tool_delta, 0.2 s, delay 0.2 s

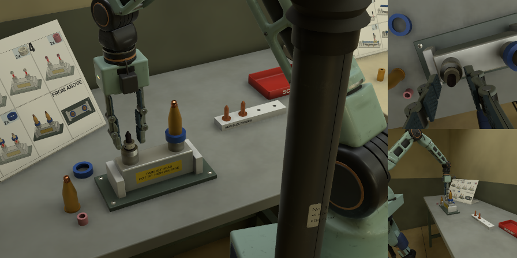R -152 632 928, 0 100 -1, 91 0 42, 40. Base. Camera 775, -1 55 83, 100 2 0

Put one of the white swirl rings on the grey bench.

R500500504500500500500 B500500500
